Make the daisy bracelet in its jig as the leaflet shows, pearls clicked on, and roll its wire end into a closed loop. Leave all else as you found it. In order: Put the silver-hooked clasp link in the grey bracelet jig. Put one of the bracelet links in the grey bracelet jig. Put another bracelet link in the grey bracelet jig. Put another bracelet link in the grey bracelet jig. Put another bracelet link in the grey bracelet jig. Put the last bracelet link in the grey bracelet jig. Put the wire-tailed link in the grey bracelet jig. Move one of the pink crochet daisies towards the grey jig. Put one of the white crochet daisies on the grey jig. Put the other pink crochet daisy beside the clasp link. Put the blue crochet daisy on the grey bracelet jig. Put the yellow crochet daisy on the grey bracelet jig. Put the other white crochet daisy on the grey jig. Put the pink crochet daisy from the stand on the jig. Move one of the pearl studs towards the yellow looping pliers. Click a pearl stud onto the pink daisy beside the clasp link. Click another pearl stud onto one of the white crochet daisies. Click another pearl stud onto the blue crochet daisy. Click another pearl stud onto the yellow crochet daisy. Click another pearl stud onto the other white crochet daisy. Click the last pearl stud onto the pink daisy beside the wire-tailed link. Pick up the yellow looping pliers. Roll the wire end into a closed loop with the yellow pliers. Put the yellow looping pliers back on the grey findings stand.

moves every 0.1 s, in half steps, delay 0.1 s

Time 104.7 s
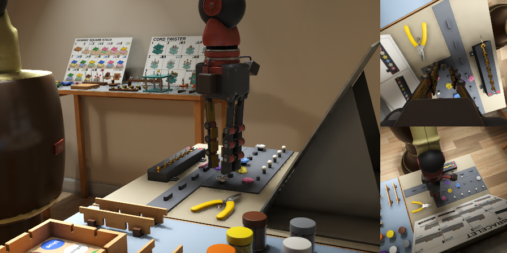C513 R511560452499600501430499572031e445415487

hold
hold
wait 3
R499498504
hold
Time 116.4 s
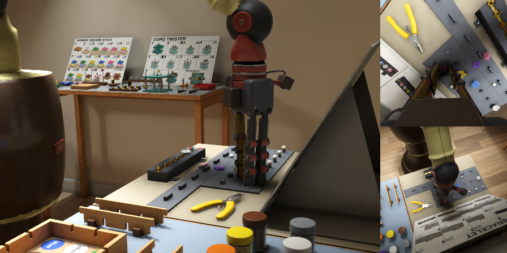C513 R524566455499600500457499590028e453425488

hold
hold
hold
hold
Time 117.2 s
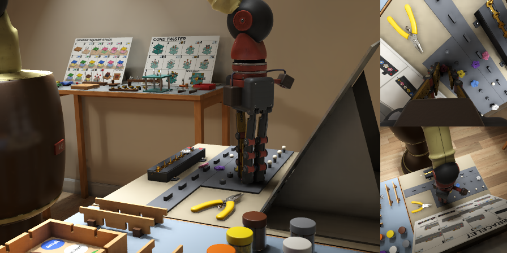C513 R524565455499600501457499590022e453424488

R477458533500484500500
R459460556500470500500
R447466575500458500500
R437480585500452500500
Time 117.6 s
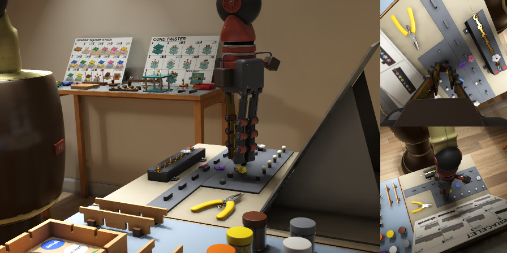C513 R518557463499600500443500582022e448416492

R437492587501452503500
R435500586501452503500
R435500586502452501500
R437502579502454501500
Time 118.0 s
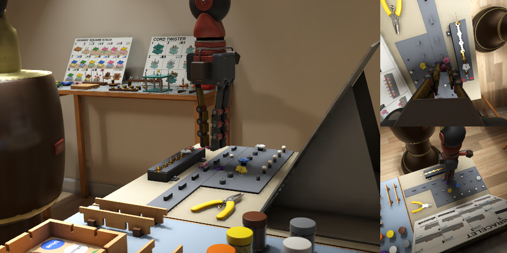C513 R505556482499600499418500558022e442406502

R445504569502460501500
R461502551502470501500
R477500533502482501500
R489500513499492502500
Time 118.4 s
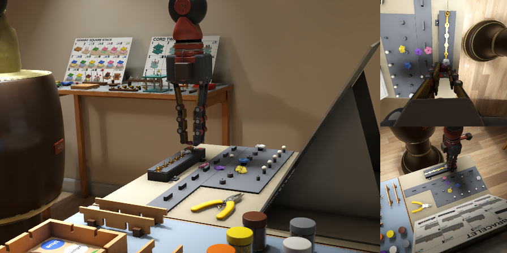C513 R495557495500600500406500535022e437401509

R497504503
hold
R498500499
hold
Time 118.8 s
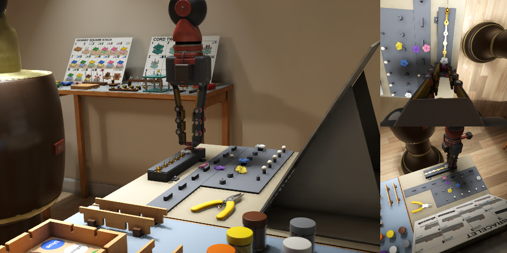C513 R495558496499600499406499533022e437402510

hold
hold
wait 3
R499498497
hold
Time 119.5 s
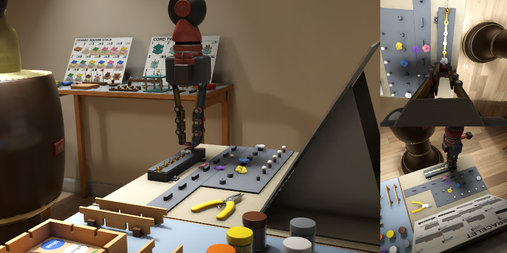C513 R495558496499600499406499533022e437402510

hold
hold
R499496502
R500498506
R501498511
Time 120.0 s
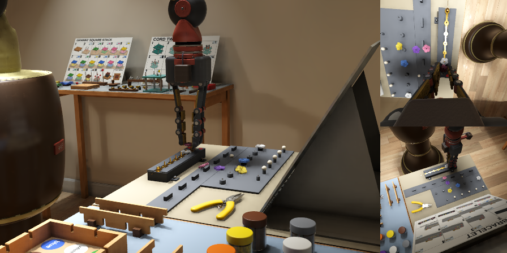C513 R495558496499600499406499533022e437402510

R501500509
R501500504
R499500502
R498500499
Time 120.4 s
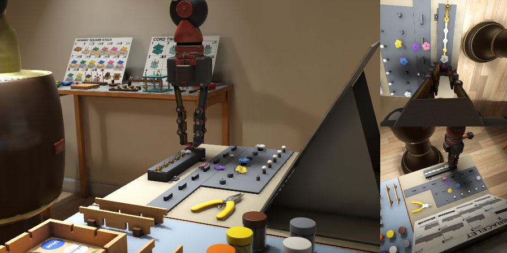C513 R496559498499600499406499533022e438402511

R498504499
R498506499
R498508499
R498508499
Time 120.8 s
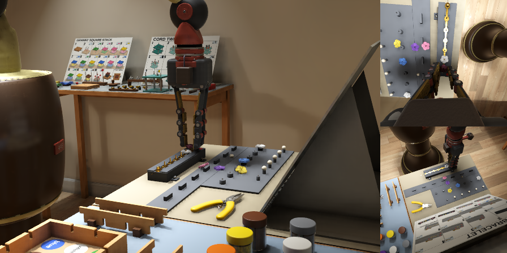C513 R496560498499600499406499533022e439403511

R498506499
R498494499
hold
hold
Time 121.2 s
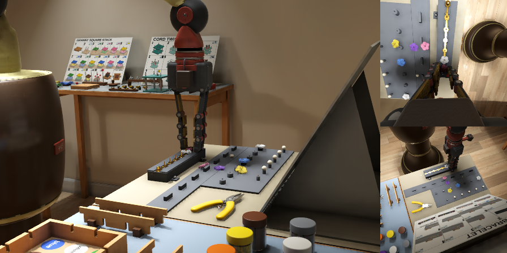C513 R496561498499600499406499533022e439404511

hold
hold
hold
hold
hold
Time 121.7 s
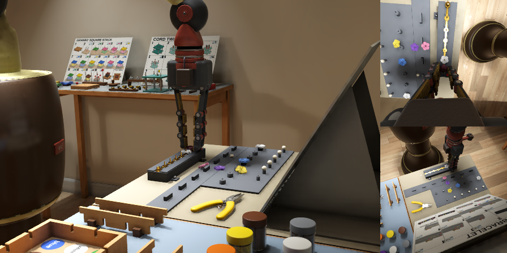C513 R496561498499600499406499533022e439403511

hold
R499498497
hold
R498500499
R497500501
R497500503
